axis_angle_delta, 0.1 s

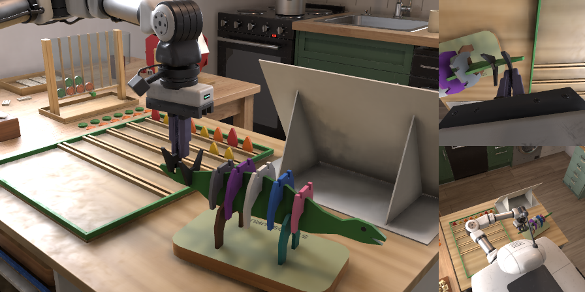R 555 -290 154, -1 0 -100, -10 100 0, 5. Base. Camera -56 -838 487, 74 56 -37, 60 -80 0

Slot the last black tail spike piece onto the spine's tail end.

position: 0.0 0.0 -0.6; gripper: 0.0
base: 0.0 0.0 0.0
